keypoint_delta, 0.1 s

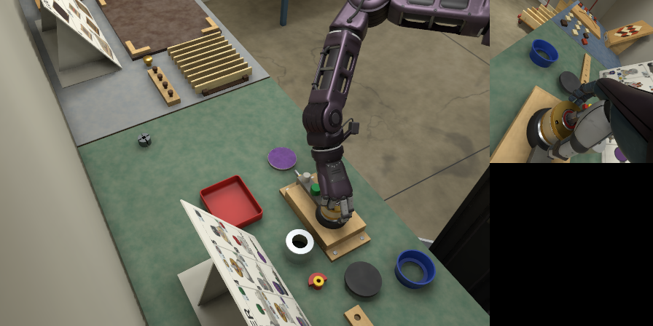R 199 769 507, 1 100 0, 31 0 -95, 69, tips 13 -1 105, 20 80 105, 6 80 106, -8 34 55, -18 33 50. Base. Camera 861, 0 78 63, 100 0 0

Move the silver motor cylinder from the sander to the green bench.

R500500500502499492497499508t500504500i500494501m500496500l500500500 B500500500
